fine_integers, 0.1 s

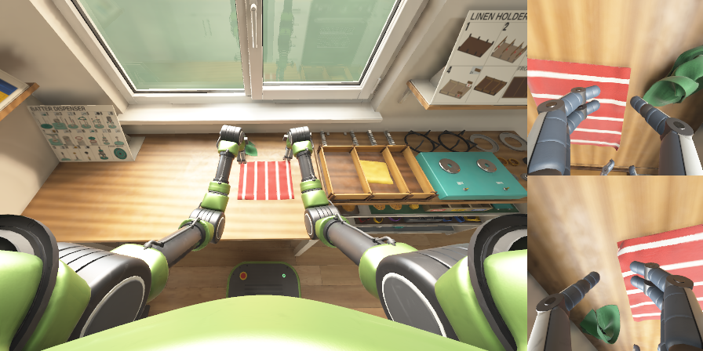R 704 -126 858, 9 13 -99, -99 12 -7, 42, tips 0 -30 145, 12 29 146, -12 29 147. L 668 104 871, -1 -8 -100, 100 0 -1, 42, tips 0 30 146, 12 -29 147, -12 -29 147. Base. Head 0 58. Camera 104 0 1597, 53 0 -85, 0 -100 0
70427,-12618,85754,-19855,22351,577,4200,0,-3026,14516,1151,2868,14625,-1152,2901,14651,66823,10411,87122,21860,21768,-991,4202,0,3028,14557,1152,-2891,14668,-1151,-2876,14696,0,0,0,-13,10129

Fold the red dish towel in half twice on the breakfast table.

70026,-12624,85664,-19698,22580,659,3614,0,-2626,14516,1152,2468,14625,-1151,2401,14651,66810,10409,87134,21859,21767,-988,4264,0,3081,14531,1151,-2856,14721,-1152,-2902,14706,14,-3,0,-11,10128
